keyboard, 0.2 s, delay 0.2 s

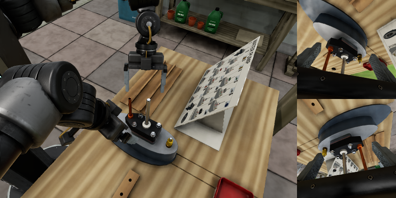R -60 465 274, 30 90 32, -74 0 68, 110. L 12 475 434, 0 90 -43, 100 0 0, 110. Base. Camera 1468, 4 77 63, 100 -5 0

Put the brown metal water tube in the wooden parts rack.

R> d2 f1 w20 x37
